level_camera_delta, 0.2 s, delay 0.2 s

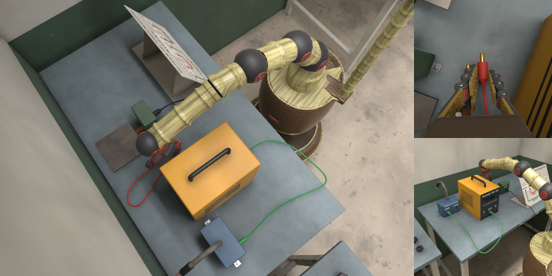R -176 1256 419, 18 94 27, 86 -2 -50, 20. Base. Camera 2136, -3 94 34, 100 4 0

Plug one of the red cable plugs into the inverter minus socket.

R527451567496466496481 B500500500
